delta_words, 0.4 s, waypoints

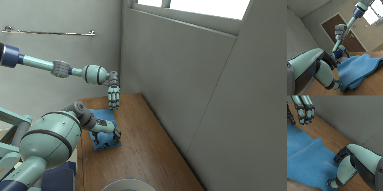R -107 527 439, 2 100 0, 93 -2 36, 60, tips 15 9 124, 21 84 126, 4 85 125, -13 81 122. L -119 505 642, 12 78 -62, -15 63 76, 40, tips 15 -19 125, 21 -74 126, 4 -74 126, -13 -74 122. Camera 548, 6 53 84, 99 -11 0

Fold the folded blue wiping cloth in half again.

R down 1 tipaway 0 open 28t500485499i500515499m499513499r500515499 L down 13 open 1t500500500i500500500m500500500r500500500
